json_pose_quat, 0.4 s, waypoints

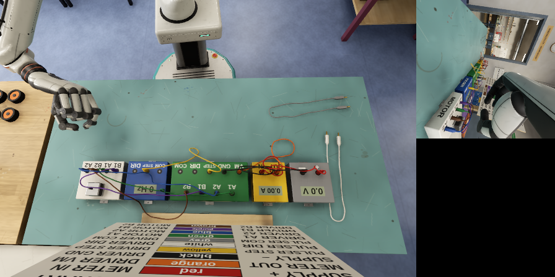R 664 -308 165, 89 10 -44, -5 99 12, 5, tips 24 47 155, 26 85 157, 9 61 105, -14 57 93, -30 55 85. Base. Camera 933 100 774, -32 -2 -95, 8 100 -5
{"arm": {"position": [0.664, -0.308, 0.165], "rotation": [0.526, 0.009, 0.848, 0.065], "gripper": 0.005, "thumb": [0.024, 0.047, 0.155], "index": [0.026, 0.085, 0.157], "middle": [0.009, 0.061, 0.105], "ring": [-0.014, 0.057, 0.093], "little": [-0.030, 0.055, 0.085]}, "base": [0.000, 0.000, 0.000]}

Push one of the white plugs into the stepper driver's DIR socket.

{"arm": {"position": [0.626, -0.167, 0.235], "rotation": [0.384, 0.052, 0.915, 0.111], "index": [0.025, 0.086, 0.157], "middle": [0.008, 0.062, 0.105], "little": [-0.031, 0.056, 0.084]}}
